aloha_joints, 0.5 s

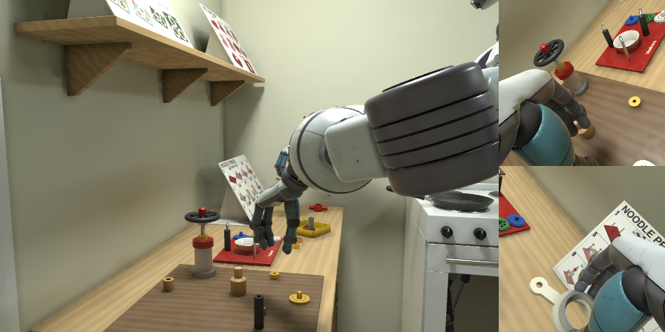R joints 79 67 -62 66 104 -59 -43, 762 -620 205, 0 0 -100, 84 54 0, 54, tips 21 19 153, 33 91 154, 9 95 154. L joints 83 64 -86 128 43 -58 52, 575 179 157, 0 0 -100, -92 39 0, 40, tips 21 -28 153, 34 -88 155, 9 -88 155. Torso joints 524. Base. Camera 281 1089 457, 37 -92 -12, -93 -37 -1
[1.449, 1.117, -1.496, 2.242, 0.747, -1.009, 0.912, 0.34, 0.021, -0.028, 0.153, 0.034, -0.088, 0.155, 0.009, -0.088, 0.155, 1.371, 1.171, -1.079, 1.157, 1.814, -1.025, -0.756, 0.45, 0.021, 0.019, 0.153, 0.033, 0.091, 0.154, 0.009, 0.095, 0.154, 0.524, 0.000, 0.000, 0.000]

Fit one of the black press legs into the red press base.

[1.421, 1.307, -1.495, 2.199, 0.815, -0.869, 0.820, 0.32, 0.021, -0.029, 0.153, 0.033, -0.088, 0.155, 0.009, -0.087, 0.155, 1.368, 1.168, -1.081, 1.152, 1.814, -1.024, -0.758, 0.33, 0.022, 0.036, 0.151, 0.033, 0.083, 0.154, 0.009, 0.085, 0.152, 0.526, 0.000, 0.000, 0.000]
